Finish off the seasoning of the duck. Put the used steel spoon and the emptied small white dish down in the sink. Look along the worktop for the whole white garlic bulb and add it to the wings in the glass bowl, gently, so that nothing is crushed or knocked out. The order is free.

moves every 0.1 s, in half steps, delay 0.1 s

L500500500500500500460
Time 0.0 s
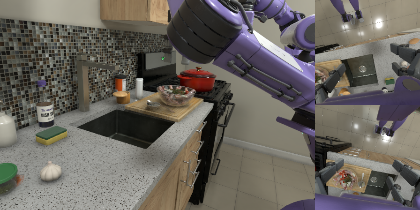C519 R591509485503600500458502409128e665473519 L523517414500600496456496410128e521494339

L499508518500500500460e500494509
L500520546502502499460e501482522
L499530572504502500500e498476540
L498536590505502502460e490488557
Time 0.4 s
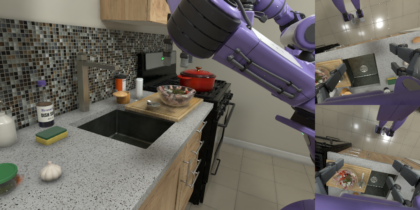C519 R591509485503600500458502409128e665473519 L523520420500600497455497411119e521492341

L497540597505502502460e483502571
L496540600507502501460e483510575
L496540600507502501460
L497542597507502501470
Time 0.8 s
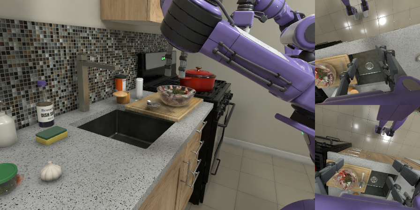C519 R591509485503600500458502409128e665473519 L522529442499600500454500411052e518491356

L497542599507502501500
L498544601507504501500
L496544602
L494540603507502501500e507514582
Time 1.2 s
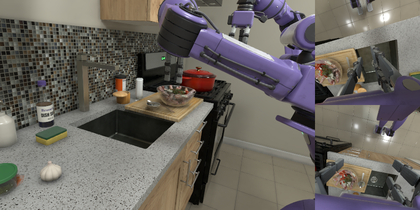C519 R591509485503600500458502409128e665473519 L522538464499600504452503412030e516495375

L494538603507502501500
L496538602507502501500
L499542603507502501500
L497542604507502501500
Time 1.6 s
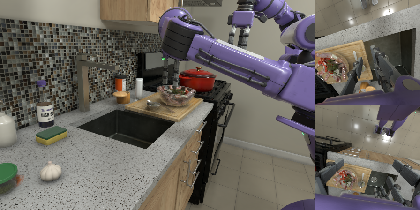C519 R591509485503600500458502409128e665473519 L521547487499600507450506413030e519499394

L497552597507502501500
L499564588505502502500
L498578571505502502500
L498588555
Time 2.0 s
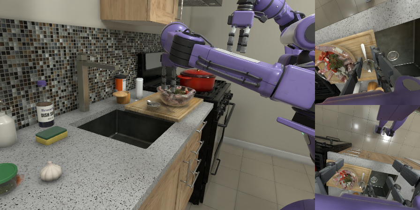C519 R591509485503600500458502409128e665473519 L520559507499599510449508415030e525507413

L498582536
L498568520
L497544508503500501500
hold
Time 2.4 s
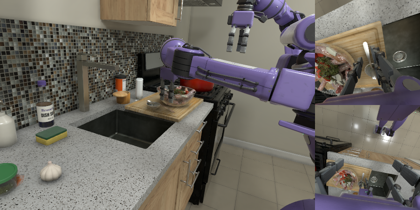C519 R591509485503600500458502409128e665473519 L520576514499599511448509415030e528517420

L500502500
hold
hold
L500514500
